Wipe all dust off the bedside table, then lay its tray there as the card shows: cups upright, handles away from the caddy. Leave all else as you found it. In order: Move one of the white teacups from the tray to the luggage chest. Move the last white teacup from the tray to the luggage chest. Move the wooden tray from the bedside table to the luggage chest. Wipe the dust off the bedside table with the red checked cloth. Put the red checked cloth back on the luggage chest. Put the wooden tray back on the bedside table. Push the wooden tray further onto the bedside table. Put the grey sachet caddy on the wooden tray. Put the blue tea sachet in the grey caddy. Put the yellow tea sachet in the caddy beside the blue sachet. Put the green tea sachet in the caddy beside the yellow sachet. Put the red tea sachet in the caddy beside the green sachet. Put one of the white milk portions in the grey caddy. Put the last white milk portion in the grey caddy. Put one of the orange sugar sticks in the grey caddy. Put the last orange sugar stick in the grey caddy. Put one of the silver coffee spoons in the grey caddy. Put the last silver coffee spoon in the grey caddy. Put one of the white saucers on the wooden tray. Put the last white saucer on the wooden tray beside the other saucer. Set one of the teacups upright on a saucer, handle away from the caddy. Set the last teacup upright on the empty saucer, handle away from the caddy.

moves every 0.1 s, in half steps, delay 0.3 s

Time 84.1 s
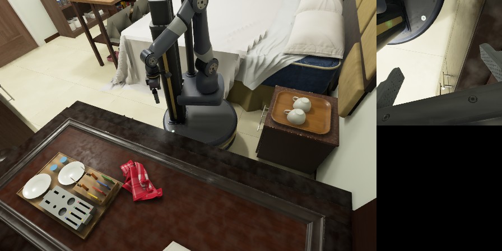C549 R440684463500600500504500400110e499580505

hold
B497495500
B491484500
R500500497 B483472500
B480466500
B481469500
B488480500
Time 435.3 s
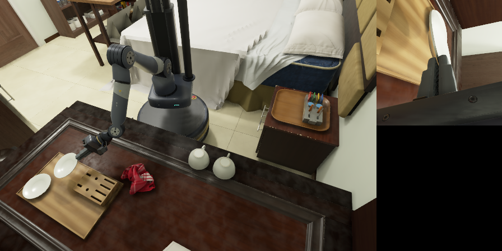C549 R347698374416533456471405485003e415611446

R598478506500482500500
R608480506500480500500
R612480511500480500500
R612480514500480500500
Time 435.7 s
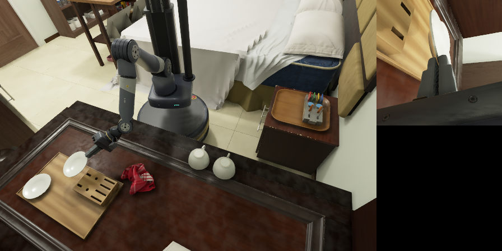C549 R362695375421532448473405483003e421606448

R610484517500478500500
R608488519500478500500
R608488519499478502500
R611488518499478502500
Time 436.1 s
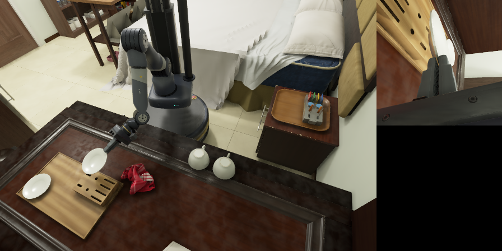C549 R387691378430533437476405478003e432599454

R610490520500480500500
R610492523500480500500
R612492524500478500500
R614494525500476500500
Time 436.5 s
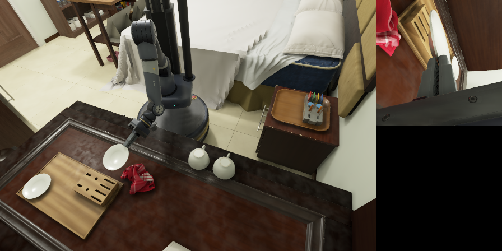C549 R410689382441532426480405475003e442594459

R614494525500478500500
R612496524500478500500
R611498525500478500500
R610498530498478499500
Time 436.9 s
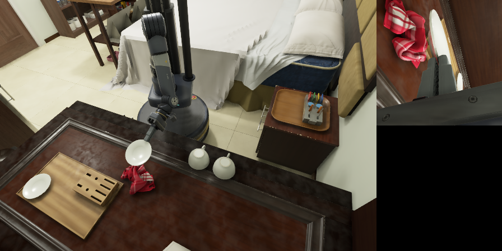C549 R435688388454533418484405471003e453591466

R609498534498476499500
R607500538500478500500
R608500539500478500500
R608500539500478500500
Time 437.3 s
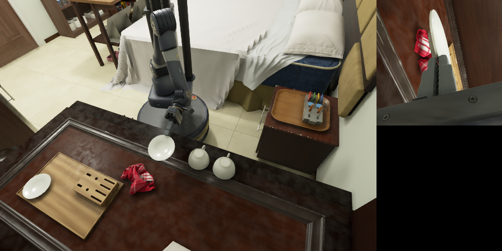C549 R462687395469533411489405469003e465589473

R608502539500476500500
R606504539500476500500
R607508540500476500500
R608510543500478500500
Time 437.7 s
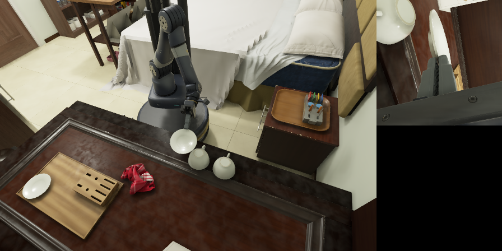C549 R482688403482533407494406468003e471589478

R608510543500478500500
R604512545500476500500
R607514548498476499500
R607516550498478499500
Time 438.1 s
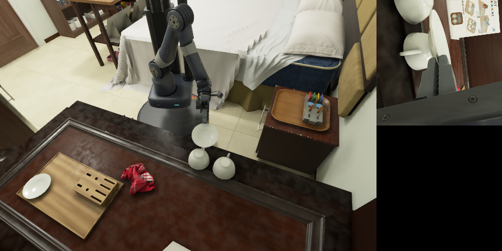C549 R505690412498533406500406467003e481591484

R606514552500478500500
R602514554500476500500
R601516556500476500500
R601518558500476500500
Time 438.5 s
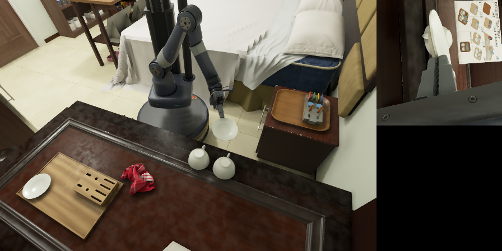C549 R531693425516533407506406468003e493596491

R597518560500478500500
R593518562498478499500
R593522562500478497500
R593524562501478498500
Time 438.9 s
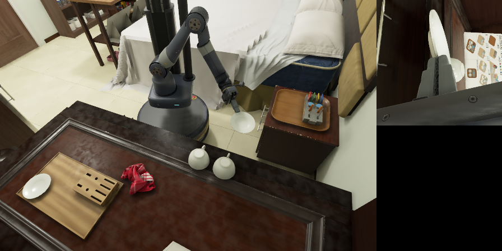C549 R551697436530533410511406469003e499599496

R592524561500478500500
R592526561500476500500
R592528561500476500500
R588528563500478500500
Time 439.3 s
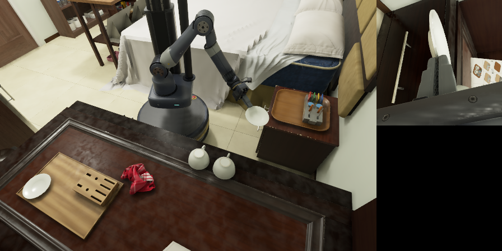C549 R571702450544533416516406471003e507606503

R587530568498478499500
R587530568498478499500
R584530568500478500500
R581528568501478498500
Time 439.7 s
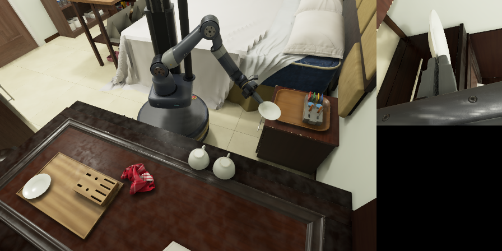C549 R590709464557533425521406474003e515614509

R583530570501478498500
R584530571500478500500
R582532574500478500500
R578534576500480497500
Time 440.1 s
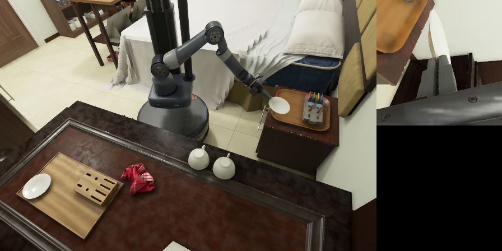C549 R609716479568533435524406477003e521624515

R578536576500480497500
R579538574500478500500
R576538575500478500500
R570540573500480500500
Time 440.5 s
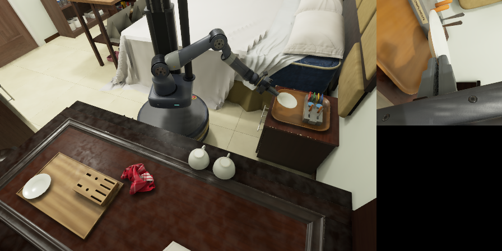C549 R626723495577533446527406481003e526637521

R554550561501484498500
R536558545501488498500
R517558520500494503500
R505552504504498508500
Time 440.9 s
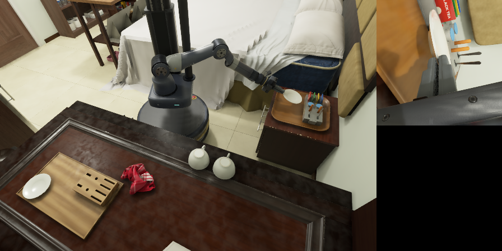C549 R642732512584534458530406485003e530654526

R500540497508500516500
R498528499510500520500
R500516500510500517500
R498512499508500513500
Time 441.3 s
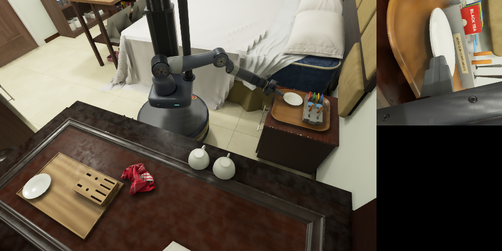C549 R646745516584538462535408484000e531669528

R498506499
R498500499500500503514
R500496497500500500513
R501494498
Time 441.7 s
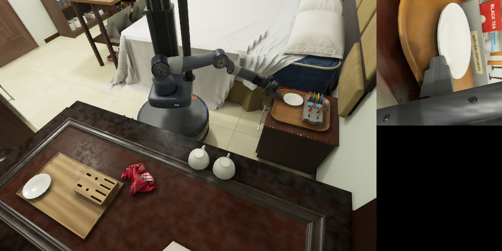C549 R646749516579550464545413479000e531670526

hold
R498500499
hold
hold
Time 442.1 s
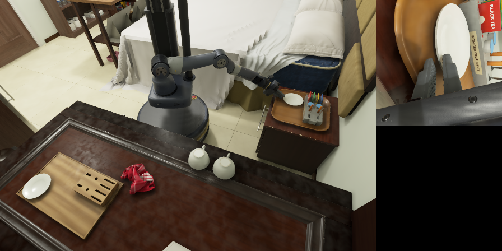C549 R646748516579550464545413479012e531670526

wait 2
R484492505
R469480512
R460462520
R454448518
R442434504499504502500
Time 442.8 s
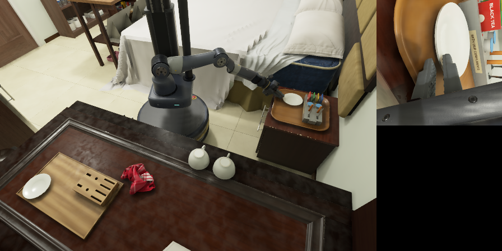C549 R643747517579550464545413479013e531665527

R430430480500508503500
R418444446502516501500
R407462418502522501500
R402468407502524501500
